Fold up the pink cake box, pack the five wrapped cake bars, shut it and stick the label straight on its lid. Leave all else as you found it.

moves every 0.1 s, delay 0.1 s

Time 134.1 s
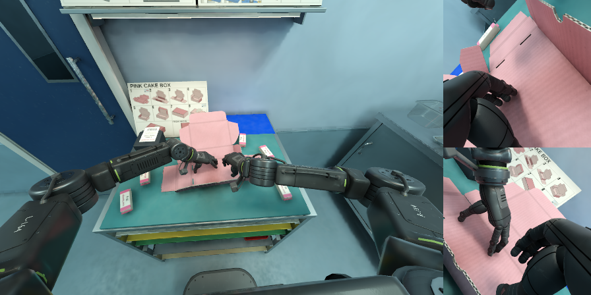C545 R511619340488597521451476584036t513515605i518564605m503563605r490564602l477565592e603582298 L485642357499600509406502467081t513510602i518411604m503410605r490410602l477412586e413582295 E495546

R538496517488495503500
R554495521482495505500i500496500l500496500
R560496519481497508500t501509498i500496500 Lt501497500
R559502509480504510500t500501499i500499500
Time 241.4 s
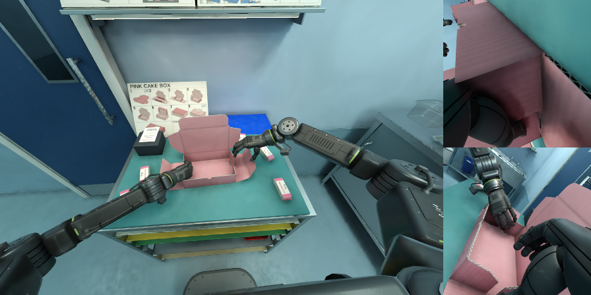C545 R529616354460592497409461509070t513498604i518581606m503581605r490581603l477579590e608577295 L462638355482551584402499480000t507467603i517458604m505457606r489457601l477458591e395598264 E495546

R518509506508501517500i500507499r500508500l499507497
R509506503r500504500l499505498
hold
hold
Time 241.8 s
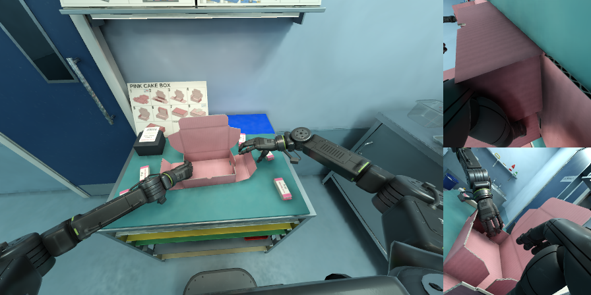C545 R533618356447585504415447507081t513491604i518587605m503588605r489589602l476587586e610582291 L462638355482551584402499480000t507467603i517458604m505457606r489457601l477458591e395598264 E495546

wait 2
R498501500500500500500
hold
R498509501
R498524502500499500500
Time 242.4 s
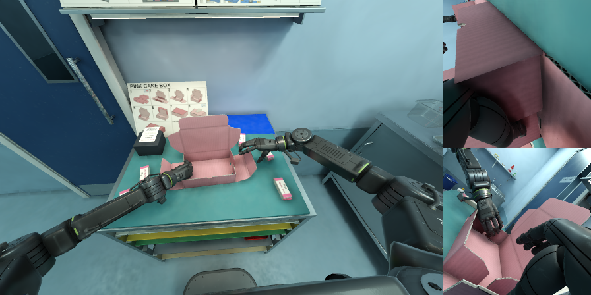C545 R534618356447585504416447507081t512491604i518587605m503588605r489589602l476587586e610582291 L462638355482551584402499480000t507467603i517458604m505457606r489457601l477458591e396598264 E495546

R495539502500499502500
R489547501500499504500
R483542499501499507500
R479528498501499508500e482521502
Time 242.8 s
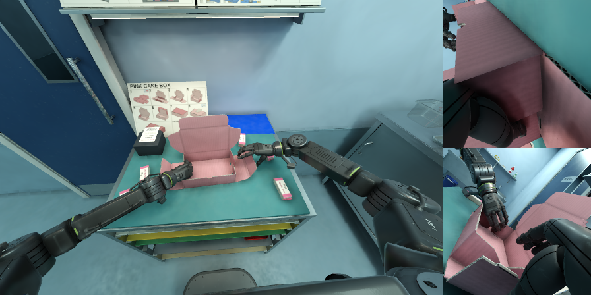C545 R532629356444583503417444506081t513491604i518587605m503588605r489589602l476587586e604590292 L462638355482551584402499480000t507467603i517458604m505457605r489457601l477458591e396598264 E495546

R478513498501500509500t500502501i500499500m500498500r500498500l500498501e485518500 Le506514489
R479503498501500510500e486518497
R482496498501500510500t500503501m501500500r500497500l500498501e488517495
R486491499t500512502i500499500m500498500
